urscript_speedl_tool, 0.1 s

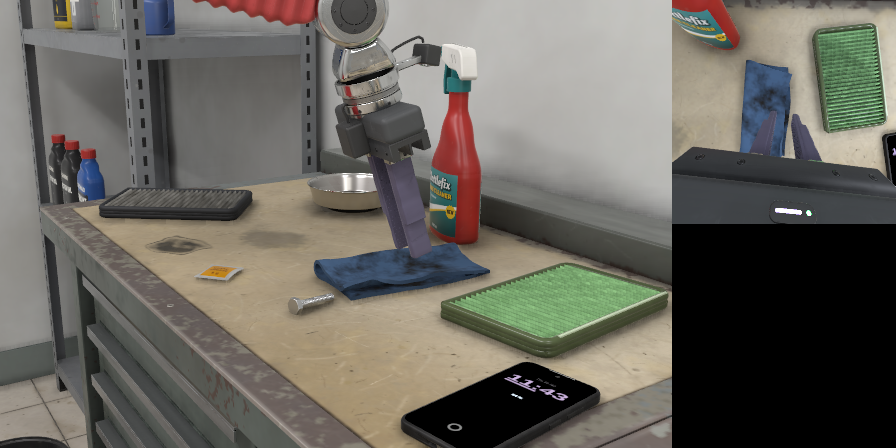R 87 259 876, 28 95 11, 39 0 -92, 28. Camera 1216, 0 26 96, 100 0 0

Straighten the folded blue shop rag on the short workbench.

speedl(in_tool([0.149, -0.004, 0.054, -0.11, 0.23, 0.23]), a=5)
rq_move(199)
